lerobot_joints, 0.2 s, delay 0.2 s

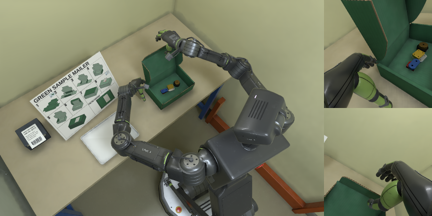R joints 81 11 -60 83 27 -80 51, 647 12 342, 38 6 -92, 91 12 39, 61, tips 15 9 125, 21 85 125, 4 85 125, -13 86 121, -27 88 109. L joints 64 37 -75 68 95 -43 1, 598 136 61, -17 -38 -91, -90 43 0, 96, tips 15 12 123, 21 -106 124, 4 -106 126, -12 -107 122, -29 -104 102. Torso joints 439. Base. Camera -31 475 1280, 35 -28 -89, -48 -87 8
{"right_j1.pos": 80.5, "right_j2.pos": 11.0, "right_j3.pos": -59.7, "right_j4.pos": 83.3, "right_j5.pos": 27.4, "right_j6.pos": -79.6, "right_j7.pos": 51.2, "right_grip.pos": 64, "right_thumb_x.pos": 15.1, "right_thumb_y.pos": 8.7, "right_thumb_z.pos": 124.6, "right_index_x.pos": 21.2, "right_index_y.pos": 85.4, "right_index_z.pos": 125.3, "right_middle_x.pos": 4.2, "right_middle_y.pos": 84.9, "right_middle_z.pos": 125.4, "right_ring_x.pos": -12.7, "right_ring_y.pos": 85.9, "right_ring_z.pos": 121.3, "right_little_x.pos": -27.5, "right_little_y.pos": 88.3, "right_little_z.pos": 108.7, "left_j1.pos": 63.8, "left_j2.pos": 36.8, "left_j3.pos": -74.9, "left_j4.pos": 68.1, "left_j5.pos": 95.3, "left_j6.pos": -42.8, "left_j7.pos": 0.7, "left_grip.pos": 100, "left_thumb_x.pos": 15.1, "left_thumb_y.pos": 12.1, "left_thumb_z.pos": 123.1, "left_index_x.pos": 20.9, "left_index_y.pos": -106.1, "left_index_z.pos": 124.0, "left_middle_x.pos": 3.7, "left_middle_y.pos": -105.9, "left_middle_z.pos": 125.5, "left_ring_x.pos": -12.3, "left_ring_y.pos": -106.8, "left_ring_z.pos": 121.8, "left_little_x.pos": -28.5, "left_little_y.pos": -104.5, "left_little_z.pos": 102.0, "t1.pos": 439.2, "forward.pos": 0.0, "left.pos": 0.0, "turn_left.pos": 0.0}

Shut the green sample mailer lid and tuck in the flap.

{"right_j1.pos": 90.5, "right_j2.pos": -4.7, "right_j3.pos": -65.9, "right_j4.pos": 52.5, "right_j5.pos": 33.6, "right_j6.pos": -68.5, "right_j7.pos": 48.7, "right_grip.pos": 64, "right_thumb_x.pos": 15.2, "right_thumb_y.pos": 8.6, "right_thumb_z.pos": 124.6, "right_index_x.pos": 21.1, "right_index_y.pos": 85.6, "right_index_z.pos": 125.3, "right_middle_x.pos": 4.3, "right_middle_y.pos": 85.0, "right_middle_z.pos": 125.4, "right_ring_x.pos": -12.6, "right_ring_y.pos": 86.1, "right_ring_z.pos": 121.3, "right_little_x.pos": -27.6, "right_little_y.pos": 88.3, "right_little_z.pos": 108.7, "left_j1.pos": 63.5, "left_j2.pos": 36.8, "left_j3.pos": -74.4, "left_j4.pos": 68.3, "left_j5.pos": 95.0, "left_j6.pos": -43.1, "left_j7.pos": 0.8, "left_grip.pos": 100, "left_thumb_x.pos": 15.2, "left_thumb_y.pos": 12.1, "left_thumb_z.pos": 123.3, "left_index_x.pos": 20.9, "left_index_y.pos": -105.4, "left_index_z.pos": 123.8, "left_middle_x.pos": 3.7, "left_middle_y.pos": -106.1, "left_middle_z.pos": 125.5, "left_ring_x.pos": -12.3, "left_ring_y.pos": -106.4, "left_ring_z.pos": 121.7, "left_little_x.pos": -28.4, "left_little_y.pos": -104.5, "left_little_z.pos": 102.0, "t1.pos": 438.8, "forward.pos": 0.0, "left.pos": 0.1, "turn_left.pos": 0.0}
